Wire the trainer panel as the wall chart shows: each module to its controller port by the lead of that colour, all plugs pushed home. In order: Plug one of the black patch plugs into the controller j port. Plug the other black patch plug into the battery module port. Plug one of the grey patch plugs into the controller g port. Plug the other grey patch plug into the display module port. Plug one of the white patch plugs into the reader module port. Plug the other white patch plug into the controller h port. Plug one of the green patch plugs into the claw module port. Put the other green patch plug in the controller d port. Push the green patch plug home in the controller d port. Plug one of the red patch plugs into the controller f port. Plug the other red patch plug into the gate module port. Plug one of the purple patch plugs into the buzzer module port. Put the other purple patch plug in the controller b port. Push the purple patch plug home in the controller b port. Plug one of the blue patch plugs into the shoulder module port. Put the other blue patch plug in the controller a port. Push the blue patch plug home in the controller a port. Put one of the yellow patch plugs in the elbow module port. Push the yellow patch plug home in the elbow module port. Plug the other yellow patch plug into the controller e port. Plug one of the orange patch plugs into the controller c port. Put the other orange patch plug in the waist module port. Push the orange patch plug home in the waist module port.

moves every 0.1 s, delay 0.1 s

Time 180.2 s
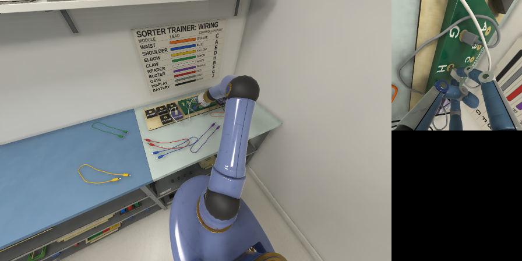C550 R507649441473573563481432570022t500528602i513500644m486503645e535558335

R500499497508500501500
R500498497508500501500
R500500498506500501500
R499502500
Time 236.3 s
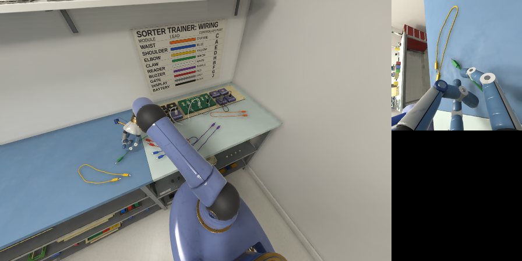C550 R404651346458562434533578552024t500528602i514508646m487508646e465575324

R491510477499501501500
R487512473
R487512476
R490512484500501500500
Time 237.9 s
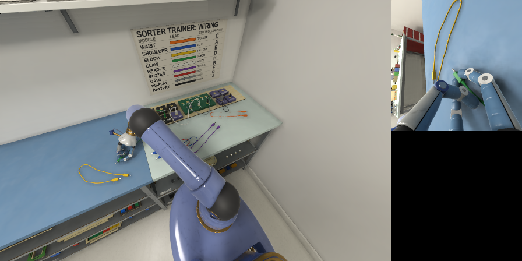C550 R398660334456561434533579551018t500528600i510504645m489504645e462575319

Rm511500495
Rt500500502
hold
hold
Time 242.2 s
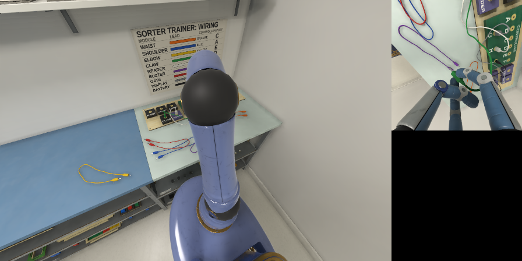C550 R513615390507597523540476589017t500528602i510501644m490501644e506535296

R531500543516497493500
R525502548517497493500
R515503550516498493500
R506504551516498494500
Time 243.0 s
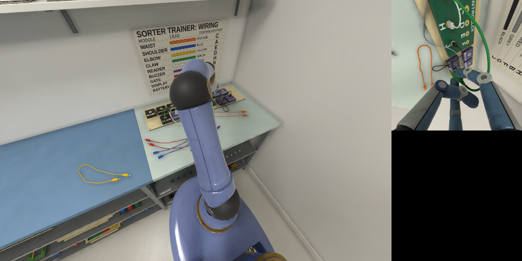C550 R522618430519577561528437572017t500528602i510501644m490501644e498544314

R469512546508498498500
R469514543505499499500
R470521540
R473529536
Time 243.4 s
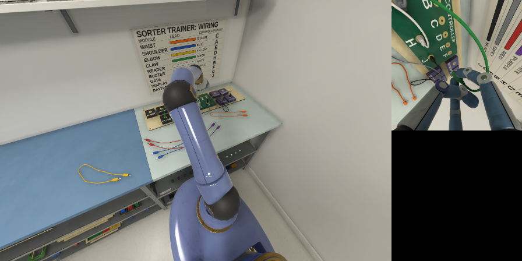C550 R509623449520571567525430567017t500528602i510501644m490501644e489557327

R479540527502499500500
R485547517
R492543510
R497534505
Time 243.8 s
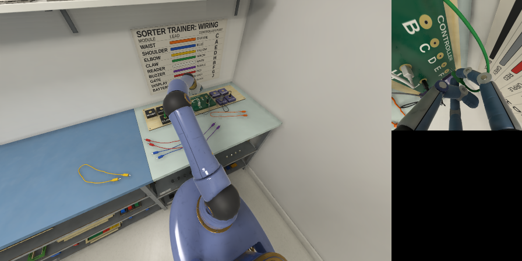C550 R501639459520571568525429566017t500528602i510501644m490501644e485572338

R500519501
R500506500
hold
hold
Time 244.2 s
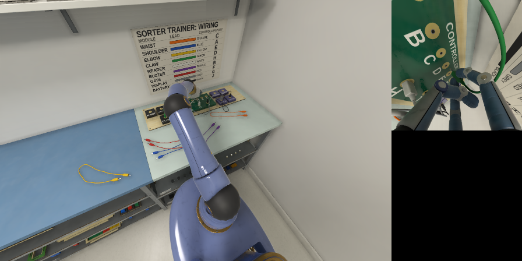C550 R501646460520570568524429566017t500528602i510501644m490501644e484577340

Rt500500498i488498494m512498495
Rt500500497i485497492m515497492
hold
hold
hold
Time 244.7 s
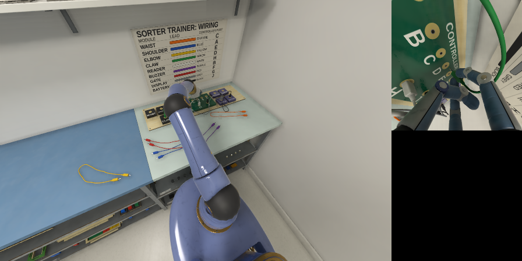C550 R501646460520570568524429566017t500528599i510500644m490500644e484577340

Rt500500501
Rt500500502
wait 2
R502503500498500501500
R504505500496500502500
R504504500
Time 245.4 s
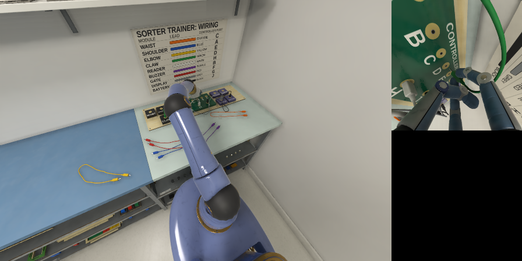C550 R501646460519571568525430567017t500528601i510500644m490500644e484577340

R501501500
hold
hold
R501502500
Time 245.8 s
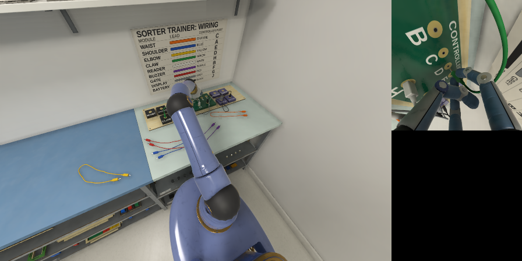C550 R502647460518573566526432569017t500528601i510500644m490500644e486577341

R501503500501500499500
R501503500
R500503500501500499500
R501503500
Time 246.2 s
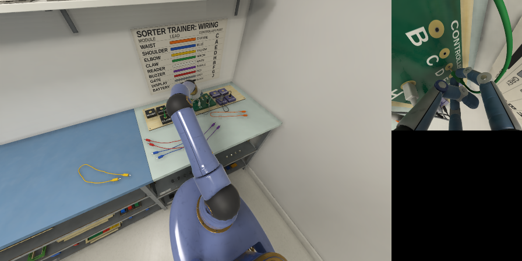C550 R503648460519572567525431568017t500528601i510500644m490500644e486577341

R500504500
R500505500
R501506500
hold
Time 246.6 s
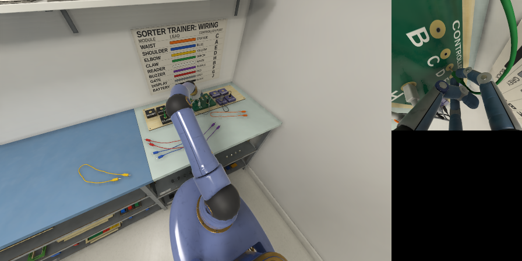C550 R503649460519572567525430567016t500528601i510501644m490500643e485578342

hold
hold
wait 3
R500501500
R500498500
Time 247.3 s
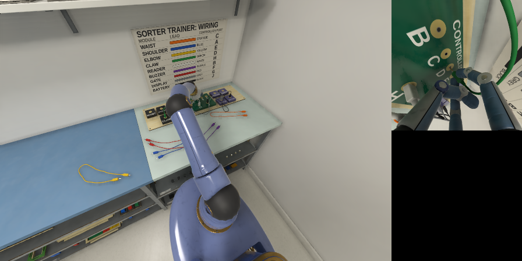C550 R503649460519571567525430567016t500528601i511501644m490501643e485578342

R499497500499500499500
R497496500499500499500
R497497500499500499500
hold
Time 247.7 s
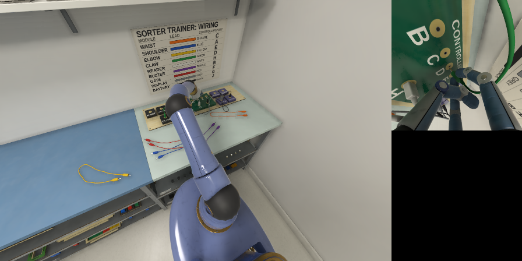C550 R502648460520572566524431568017t500528601i511500644m490500643e485578341

hold
hold
R500500500500500501500
R499500501501500502500
hold
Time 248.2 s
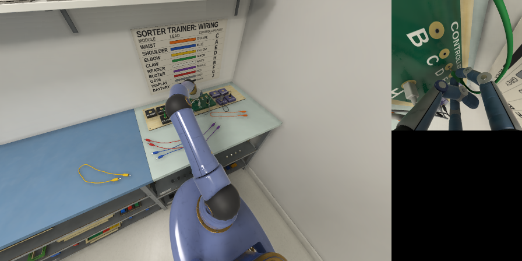C550 R502648460520572566524431568017t500528601i511500644m490500643e485578341

R500501500
R501503500
R501504500
R500504500
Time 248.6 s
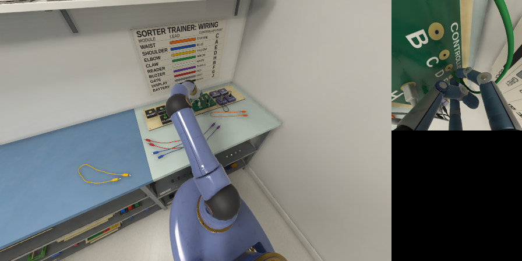C550 R502649460519572567525431568017t500528601i511500644m490500643e485578341

R500504499
hold
hold
hold
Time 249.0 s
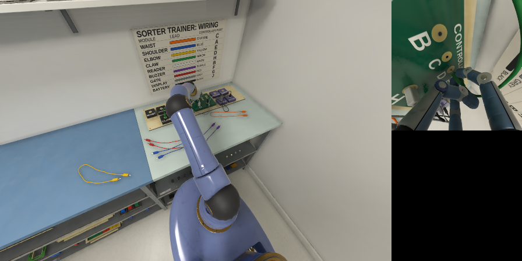C550 R502650460519572567525431568017t500528601i511500644m490500643e485578342

hold
Rt500500501i487499494m512499495
Rt500500499i485497492m515497492
Rt500499498
Rm515497491
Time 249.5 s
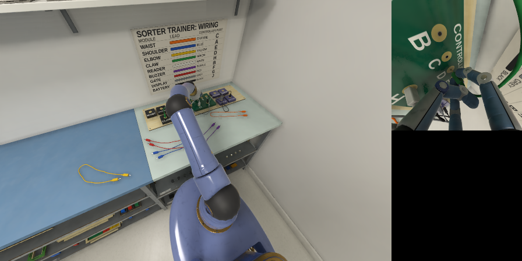C550 R502650460519572567525431568017t500528601i511500644m490500644e485578342

Rt500500499
hold
Rt500501501m514499493
hold
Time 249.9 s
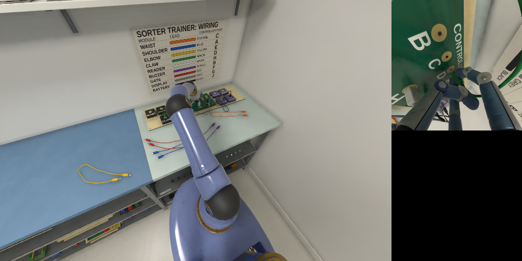C550 R502650460519572567525431568016t500528599i511499644m490498642e485578342

hold
R500501500
R499502500
hold
hold
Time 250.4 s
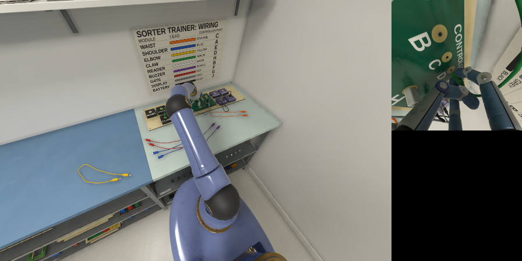C550 R502650460519572567525431568017t500528600i511500644m490499642e485579342

hold
R500503501
R500505501
R500507500
R499508499
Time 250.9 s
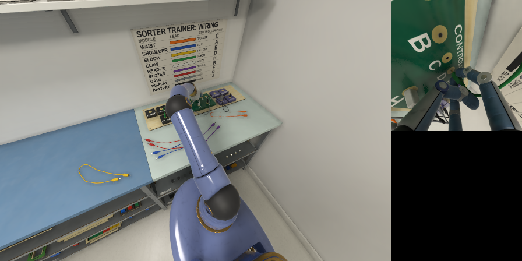C550 R502651460519572567525431568017t500528600i511500644m491499642e485579342

R499509499
R500510499
R500512499
R500513499
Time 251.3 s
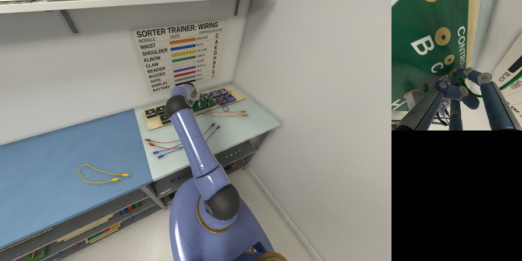C550 R502652460519572567525430567017t500528600i511502644m490501643e484580342

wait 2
R501507500t500499499
Rt500499500
hold
R500507500t500500501
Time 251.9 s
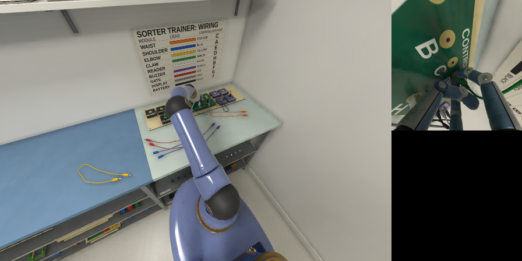C550 R502654460519571567525430567016t500527600i511502644m490502643e484580342

R500506500t500501501
R501502501t500501502
R501498501
R501498501
hold
Rt500499497
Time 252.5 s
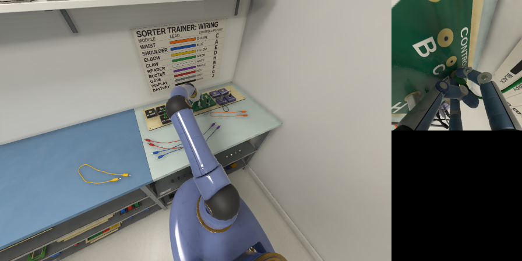C550 R502653460519572567525431568017t500528602i511500644m490500643e485580342

Rt500499498
Ri502502499m496503500
Ri506504499m494504499
Rt500500501
Ri506504499m494504499
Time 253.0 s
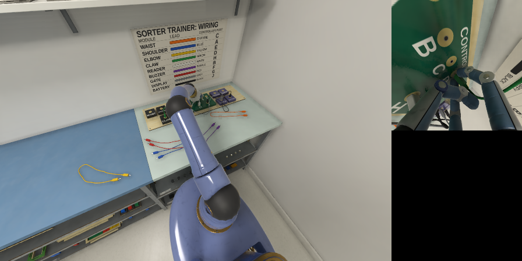C550 R502654460519572567525431568021t500528600i514502643m487502642e485580342

R500499500t500501502i506506502m493506503
Ri502505503m497505504
Rt500500498i499504503m501503503
Rm502502502
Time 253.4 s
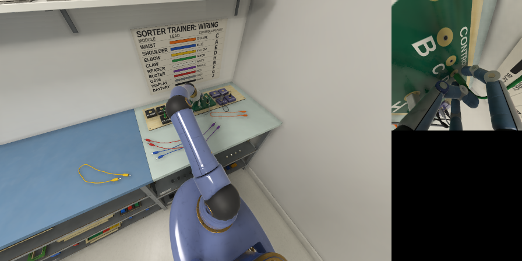C550 R502653460519572567525431568031t500528602i519508645m481508645e485580342

Ri498501501
Rm501501501
hold
Rt500500501i499500500
hold
R500499499t500500502
R500494499t500500502
R499489499
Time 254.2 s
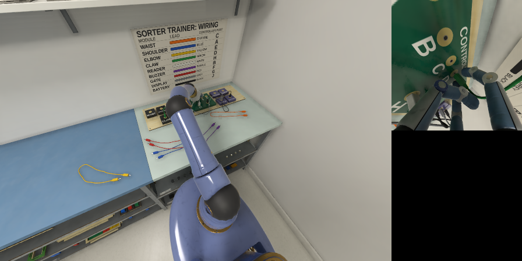C550 R502653460519572567525431568028t500528600i517509646m483509646e485580342

R499487500t500500501
R499487500
hold
hold
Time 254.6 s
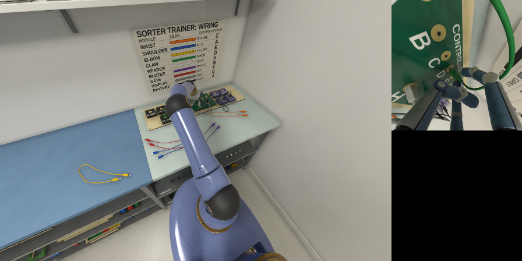C550 R502648459519572567525431568028t500528602i517509646m483509646e485577341

R500500500
hold
Ri494497500m506496500
Ri487493493m513492493
Ri487493493m513493493
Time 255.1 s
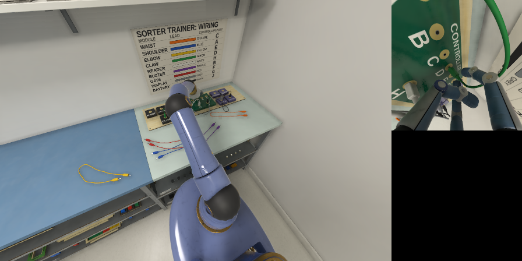C550 R502648459519572567525431568027t500528602i516509646m484509646e485577341

Ri487493492m513493492
Ri487493492m513494492
Rm513495491
Rt500500499i487495492m513496492
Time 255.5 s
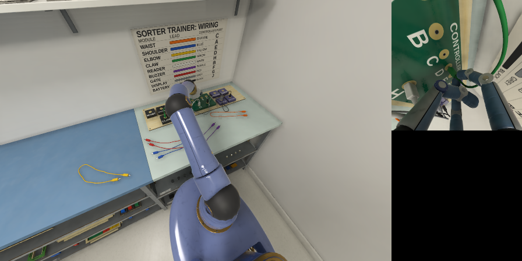C550 R502648460519572567525431568015t500528602i509503643m491503643e485577341

Rt500500497
hold
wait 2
R500500501
R501501504
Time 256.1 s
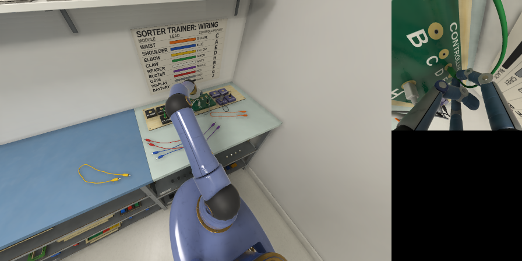C550 R502648460519572567525431568015t500528599i509503643m492503642e485577341

R501503503
R501505501
R500505500
R500505500
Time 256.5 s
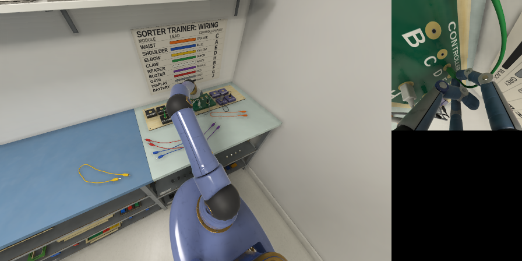C550 R502648461519572567525431568014t500528599i509502642m492502642e485578342

hold
hold
R501506500
R501508501
R500509500
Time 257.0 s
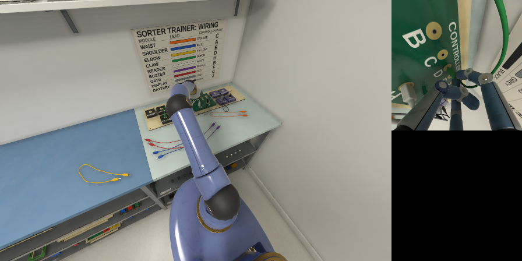C550 R502648461519572567525430567015t500528599i509503642m492503642e485578342

R499509499t500500502
R500507499
R500507500t500500503
Rt500500501
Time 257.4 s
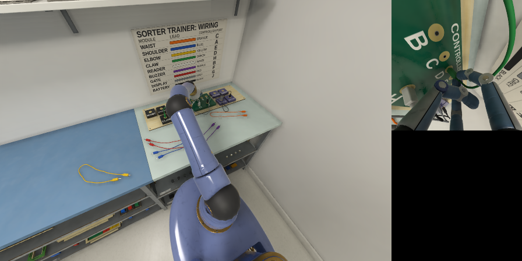C550 R502649461519572567525430567015t500528601i508504642m492504642e485579342

Rt500500498
hold
R501507500
R502508501
hold
R501508501
hold
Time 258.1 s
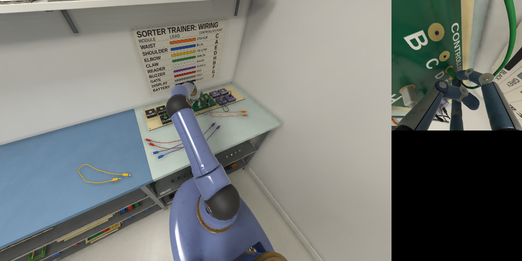C550 R502650461519571567525430567015t500528599i508504642m492504642e485579343

hold
R501501501
R502495502
R502495502
hold
Rt500499499
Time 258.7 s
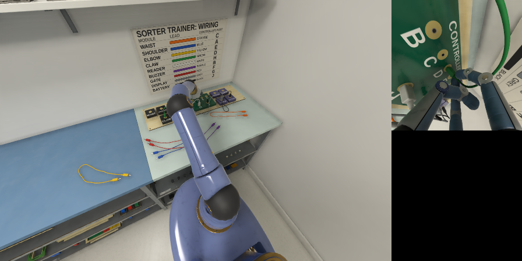C550 R502649461519572566525431568014t500528599i509501642m492501641e486578342

R500498500t500499500i487499493m512499494
Ri505503500m494504500
Rt500500501i506504499
Rt500501501
Rt500501502i508505501m492505501
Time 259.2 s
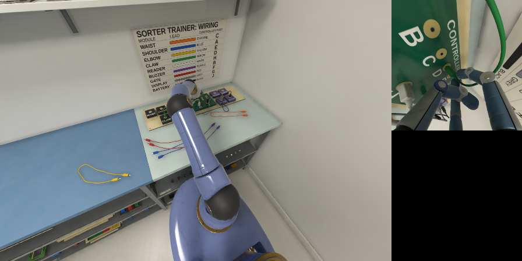C550 R502648461519572567525431568019t500527599i512502641m488503641e486578342

Rt500501502i505505504m496504503
Ri500503503m499503503
Rt500500498i497502502m503501502
Ri497501502m502501502
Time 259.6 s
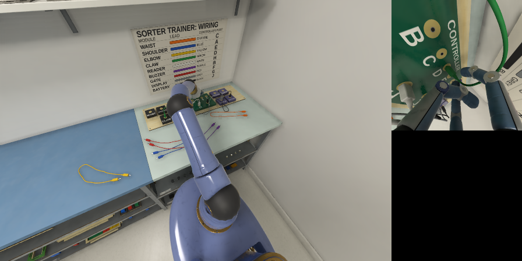C550 R502648461519572567525431568027t500528602i517507644m484507644e486578342

Rt500499498i499501502m501501502
Ri500501502m500501502
hold
Rt500500501
hold
R500498499t500501502
R497490492t500501502
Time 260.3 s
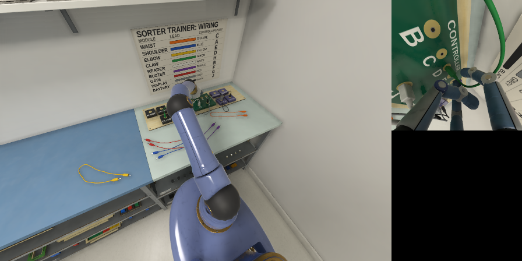C550 R502648461519572567525431568026t500528600i515508646m485509646e486578342

R494480482t500501502
R490471472t500500501
R489467467
R491470473
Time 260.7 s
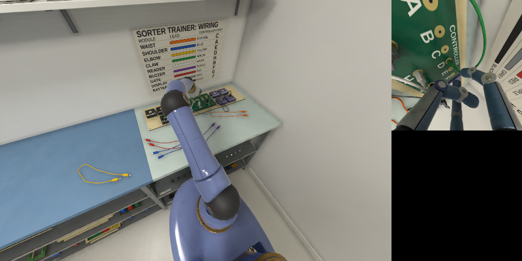C550 R499639453519572567525430567026t500529602i515508646m485509646e483570335

R495476482
R499487492
hold
hold
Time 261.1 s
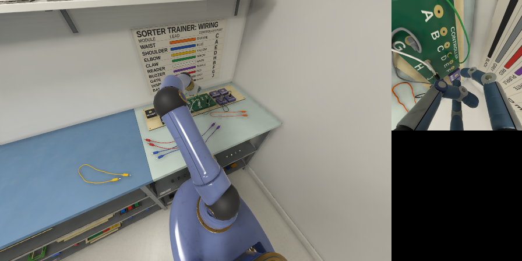C550 R498631446519572567525431568026t500528602i515508646m485509646e482562327

R500500500
B500499500
B500493500
B500482500
B500469500
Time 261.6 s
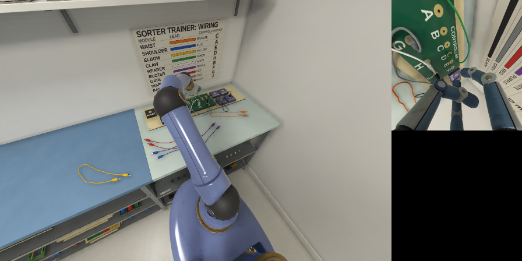C550 R498631446519572567525431568026t500528602i515508646m485509646e482562327

B500459499
B500451499
B501446499
B501445500
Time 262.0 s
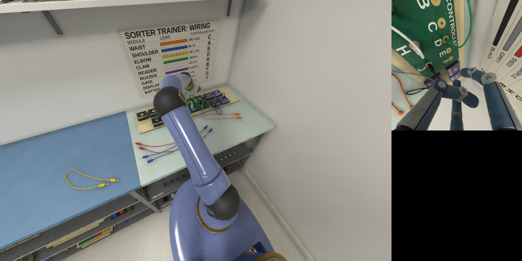C550 R498631446519572567525431568026t500528602i515508646m485509646e482562327

B500448500
B500453500
B500462499
B500474499
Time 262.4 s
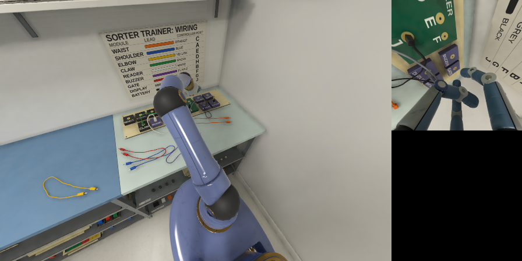C550 R497631446519572567525431568026t500528602i515508646m485509646e481562327

B500487500
hold
hold
hold
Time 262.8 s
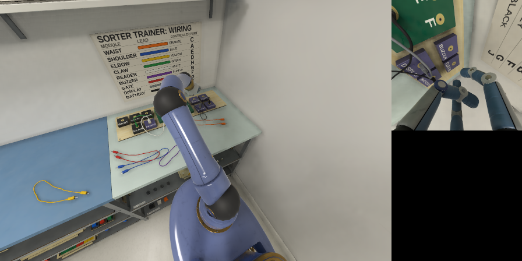C550 R498631446519572567525431568026t500528602i515508646m485509646e482562327

hold
hold
hold
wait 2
R497500499500498498500
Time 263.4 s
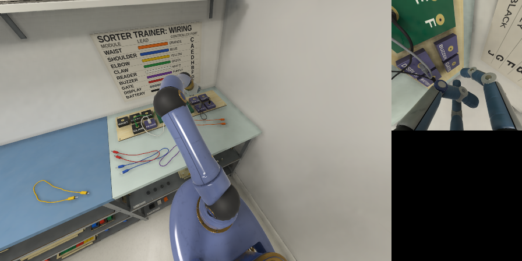C550 R498631446519572567525431568026t500528602i515508646m485509646e482562327

R492500497499493495500
R485501493498487490500
R478502490498481486500
R470502487497476481500e489495485
